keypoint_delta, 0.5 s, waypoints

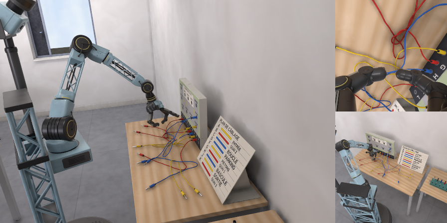R -100 758 1684, 24 97 -4, 87 -20 46, 17, tips 0 -21 158, 30 125 157, 0 19 160, -30 125 156. Base. Camera 888, -3 37 93, 100 7 0

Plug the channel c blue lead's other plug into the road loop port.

R458480388481503517494501459t500500500i500500500m500500500r500500500 B500500500
